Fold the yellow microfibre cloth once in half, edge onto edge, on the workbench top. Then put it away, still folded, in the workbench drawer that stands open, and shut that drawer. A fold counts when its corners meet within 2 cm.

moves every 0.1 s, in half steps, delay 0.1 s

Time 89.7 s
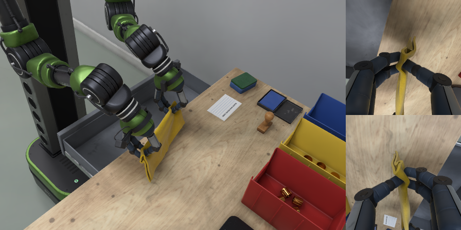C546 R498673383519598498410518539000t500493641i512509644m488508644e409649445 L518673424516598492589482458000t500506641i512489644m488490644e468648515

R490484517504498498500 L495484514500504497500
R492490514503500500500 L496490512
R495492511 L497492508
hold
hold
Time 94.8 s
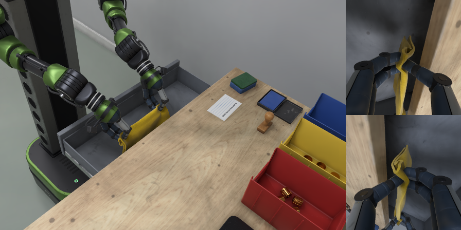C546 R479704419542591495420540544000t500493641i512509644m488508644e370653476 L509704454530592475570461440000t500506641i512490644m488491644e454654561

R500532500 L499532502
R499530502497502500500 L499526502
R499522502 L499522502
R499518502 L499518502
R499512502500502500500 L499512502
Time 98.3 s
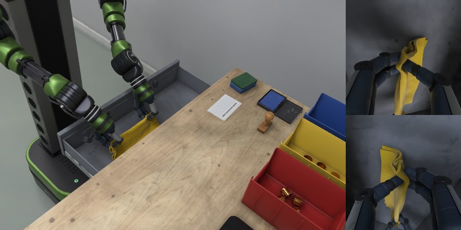C546 R469726428528596502414524545000t500493641i512509644m488508644e367653477 L499727463519597484574475438000t500506641i512490645m488491644e454654563

R486522512504500505500 L483522513504500505500
R487522511504500505500 L485520511504502505500
R487522511 L487520511
R489520509502500504500 L490520510502500504500
R489520509502500504500 L490522510502500504500
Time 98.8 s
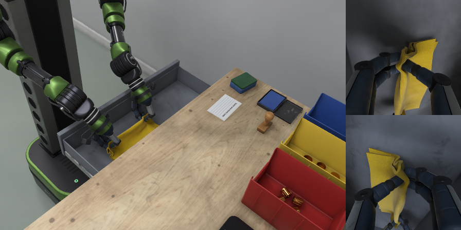C546 R467731430525597504413521546000t500493641i512509644m488508644e367653477 L496731465516598487575480437000t500506641i512490645m488491644e454654563

R491518509 L491518509
R492514507 L492516507502500501500m500520490
R495510504 L494510505502500501500
R498506503502500501500 L496506502
L497502500
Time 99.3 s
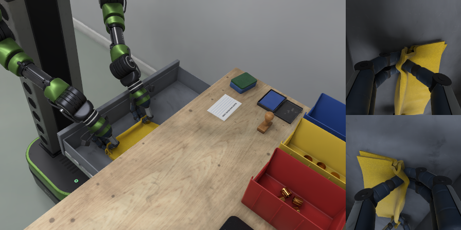C546 R465735431523597505413519546000t500493641i512509644m488508644e367653477 L495735467514598488575482436000t500506641i512490645m488491644e454654563

R499500502
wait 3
Rt500518490i500483493m500485493 Lt500482490i500517492m500516493
R499498502t500515492i500486494m500487494 Lt500485492i500515493m500514494
R499496502500500503500t500510496i500491497m500492497 L499496502502500501500t500491496i500510496m500509497
R498496503t500498501i500501500m500502500 L498496503503500502500t500503502i500500499m500499500
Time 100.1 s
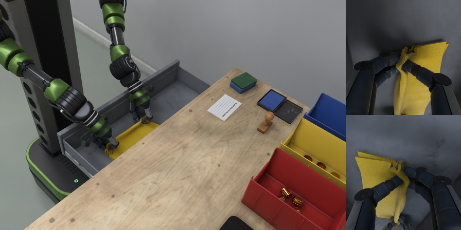C546 R465735431523597506413518546000t500493641i512509644m488508644e367653477 L494735467513598488575482436000t500506641i512490645m488491644e454654563

R495494504501498506500t500487504i500510502m500511502 L495494506505500504500t500514504i500491502m500490502
R492494507501496506500t500488504i500509502m500510502 L492494507504500505500t500513504i500493502m500491502
R491494506502496507500t500482504i500515502m500516502 L491494509504500505500t500519503i500486501m500485501
R491494506504496505500t500493501i500506501m500506501 L491496509505500506500t500507501i500495500m500495500
R491494506502496504500t500491500i500509500m500509500 L493496510505500506500t500509500i500491500m500491500
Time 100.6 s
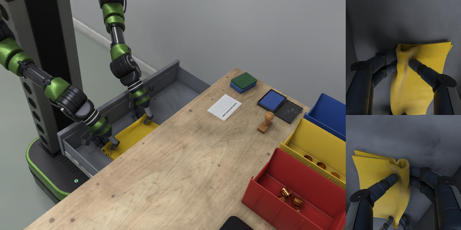C546 R464734432519598507411514544026t500478646i512521647m488521647e367653477 L493734468510599491576486436026t500522646i512479647m488479647e454654563

R491492506500496503500t500498500i500502500m500502500 L492494507505500506500t500503500i500497500m500497500
R491490506499494502500t500493500i500508500m500508500 L494490505505500506500t500507500i500492500m500492500
R494488505500494500500t500497500i500503500m500504500 L494486505504498505500t500503500i500496500m500496500
R495482504498494499500t500494500i500507500m500507500 L495480504t500506500i500494500m500494500
R498474503498494499500 L496474505502496501500i500496500
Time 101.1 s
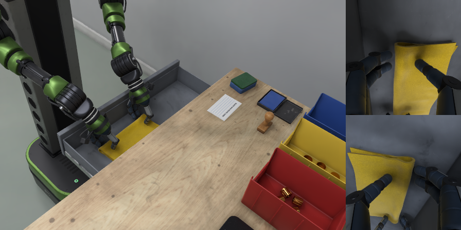C546 R462732433517598508410512541041t500470646i512528647m488528647e366652478 L492733469506600495576492436041t500530646i512472647m488471647e454654563

R496466502498494499500 L498466503502494501500
R499458502498494499500 L500460503500494500500
R497452500498494499500 L500454500500492500500
R499446502497492500500 L500448500500492500500
R499440502496490502500 L500442500500488500500
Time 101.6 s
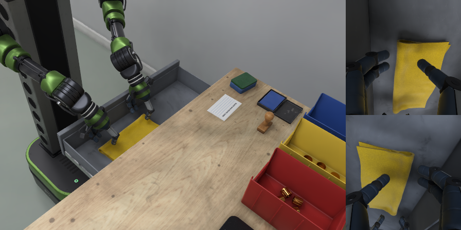C546 R462724433518598508408514537048t500467646i512532647m488532647e364652479 L492725469506600495579493439048t500533646i512468647m488468647e454653565

R502436501493490502500 L500436500499488502500
R502434501493488502500 L500432500499486502500
R500434500490488503500 L500430500500486500500
R498434499490486503500 L499432502500486500500
R497436498490486503500 L497436500500486500500
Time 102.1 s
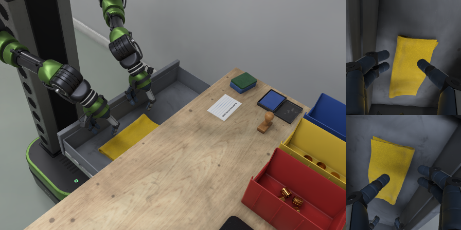C546 R462711433515599504405514529048t500467646i512532647m488532647e362651480 L492711469506600495584493447048t500533646i512468647m488468647e454653565

R497442498492488504500 L497444500500486500500
R497448498493488502500 L497450500500488500500
R498458499495490504500 L499458502500490500500
R498464499496490502500 L500464500
R500474500 L500474500500494500500
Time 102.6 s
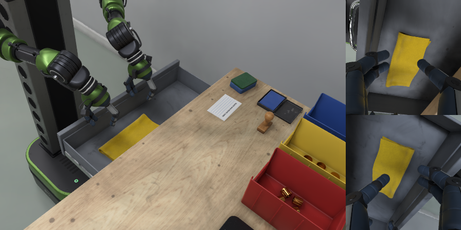C546 R462700433513599500403513519048t500467646i512532647m488532647e363652479 L492700469506600495589493455048t500533646i512468647m488468647e454654564

R499480502497496500500 L500482500
L499490502
hold
hold
hold
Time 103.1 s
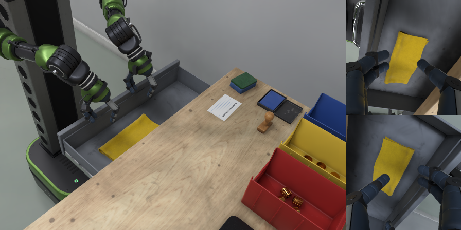C546 R462697433513599499402513517048t500467646i512532647m488532647e363652479 L492697469506600496590493457048t500533646i512468647m488468647e455654563

L498500503499498502500t500499500
L498498506499496502500t500495499i500504500m500504500
L498498513497492500500t500496500i500503500m500503500
L496496519497488500500t500492498i500506499m500506499
L494496528496482499500t500498500i500503500m500503500
L492496534495478496500t500494499i500505499m500505499
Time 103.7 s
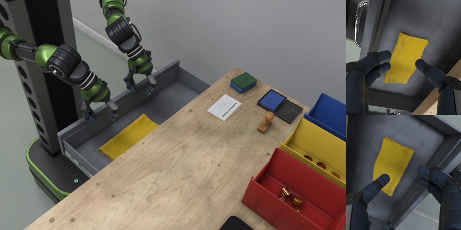C546 R462697432513599499402513517048t500467646i512532647m488532647e363652479 L492697471506600495591493460040t500529645i512471646m488471646e454653565

L490496545494472495500t500487496i500511497m500511497
L488496551492468497500t500500501i500501500m500501500
L487496555491464496500t500494499i500505499m500505499
L489498556491464496500t500503503i500499502m500499502
L489500559491464496500t500498500i500501500m500501500
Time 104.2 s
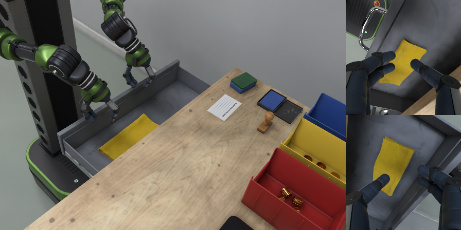C546 R462697433513599499402513517048t500467646i512532647m488532647e363652479 L490697481510599491598489483025t500521644i512478645m488478645e454651575

L491502560490464497500t500491498i500507499m500507499
L490504562490464497500t500500501i500500501m500500501
L488504563488464496500t500493498i500505499m500505499
L488506563487464498500t500503502i500500501m500500501
L488506563487464498500t500496499i500503499m500503499
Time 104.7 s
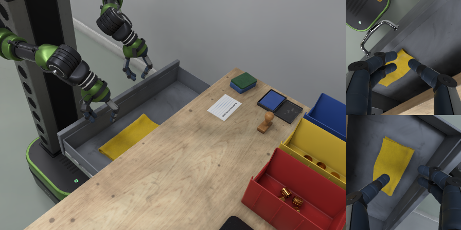C546 R462697433513599499402513517048t500467646i512532647m488532647e363652479 L488697493516598486598486510017t500516644i512482646m488482646e455647587

L490508562487464498500t500489496i500509498m500509498
L491508560487464498500t500498501i500503501m500503501
L493508557487466498500
L494510552486466499500t500502502i500499501m500499501
L495516551486466499500t500489496i500509497m500509497
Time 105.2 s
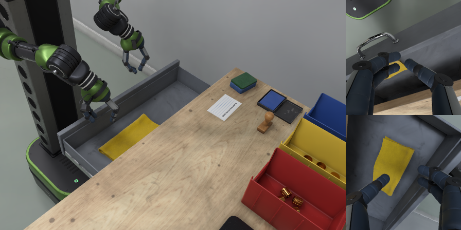C546 R462697433513599499402513517048t500467646i512532647m488532647e363652479 L486699506521596480592487536010t500513645i512486646m488486646e458642597

L496526549486466499500t500498500i500504500m500504500
L496538546484466498500t500500501
L494548542483468500500t500501501i500500501m500500501
L496554536484470501500t500492497i500506498m500506498
L500556530486474499500t500499500i500501500m500501500
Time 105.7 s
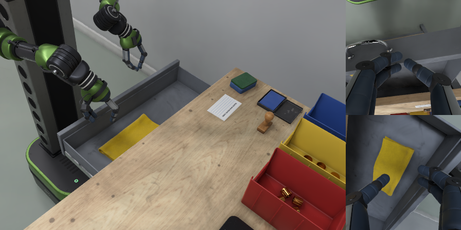C546 R462697433513599499402513517048t500467646i512532647m488532647e363652479 L485706516528593475580492559002t500509644i512490646m488490646e461638604

L503556520488478499500t500497499i500504499m500504499
R498500499 L505558514488482499500t500506503i500497502m500497502
L508558506488484499500
L510558503488486499500
L510556500491488499500
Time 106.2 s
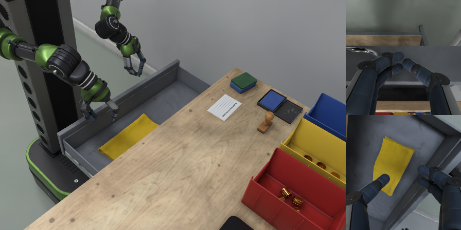C546 R462697433513599499402513517048t500467646i512532647m488532647e363652479 L487718519532590471571498571001t500510645i512491646m488491646e460638603

L510552497493492500500
L512544494496494499500
L516534492
L517524487
L517518487
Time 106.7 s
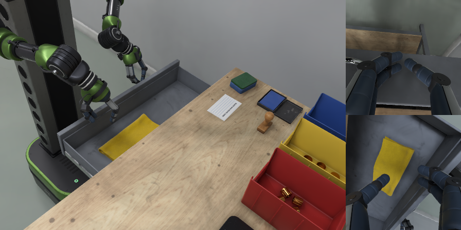C546 R462697433513599499402513517048t500467646i512532647m488532647e363652479 L489727518534589469567500574003t500510646i512490647m488491647e457640600

L510512490
L506508492
hold
L501502498
hold
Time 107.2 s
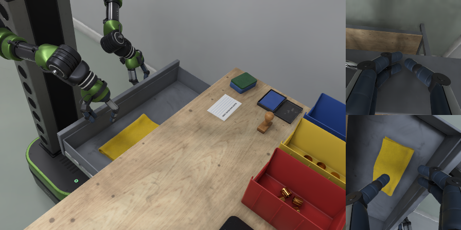C546 R462697433513599499402513517048t500467646i512532647m488532647e363652479 L491730516534589469567500575003t500510646i512490647m488491647e453642597

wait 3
L502500501498500499500
L504500501
L506500499
L507498498
L508498493500500497500
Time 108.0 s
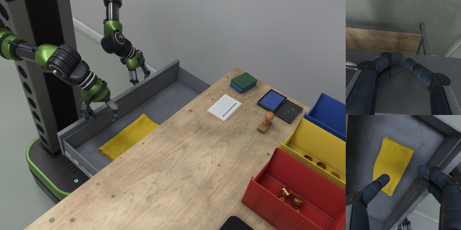C546 R462697433513599499402513517048t500467646i512532647m488532647e363652479 L492730516535588468567500575003t500510646i512490647m488491647e452642597

L510500490498500496500
L513500489496500495500
L515500486
L518500486495498496500
L521500481495498494500
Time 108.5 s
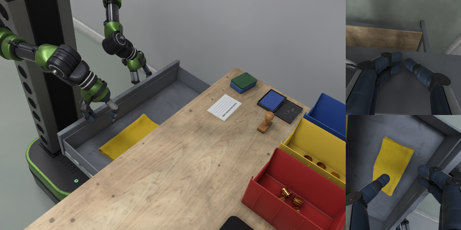C546 R461697433513599499402513517048t500467646i512532647m488532647e363652479 L495730514537587467567500574003t500510646i512490647m488490647e450643595

L524500478493500492500
L526500474493500492500
L528500471491500491500m500501499
L530500470491500491500
L532502469491500491500
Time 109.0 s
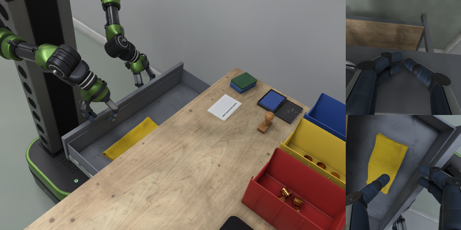C546 R461697433513599499402513517048t500467646i512532647m488532647e363652479 L500731510541583463566500575003t500510646i512490647m488490647e447645591

L532502469491500491500m500501500
L534500470493500490500
L532500469493500490500
L532498469491500491500
L532498469491498491500
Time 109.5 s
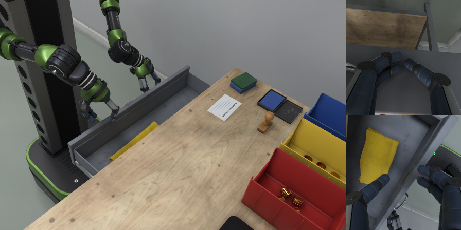C546 R461697433513599499402513517048t500467646i512532647m488532647e363652479 L506731504546579459567500574003t500510646i512490647m488490646e446646586

L531500471490498490500
L533500472490500490500
L532502474491500491500
L533502472491500491500m500500501
L531502471493500490500
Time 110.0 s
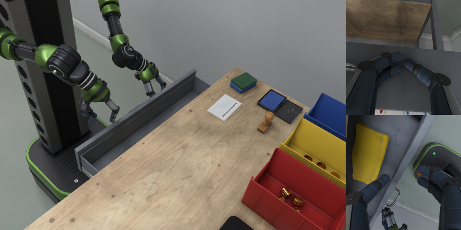C546 R461697433513599499402513517048t500467646i512532647m488532647e363652479 L512731498551573454567501575003t500510646i512490647m488491646e445648581

L531502468493500490500
L532502469491500491500m500499500
L534502470491498491500
L534500470491500491500
L531500471491500491500
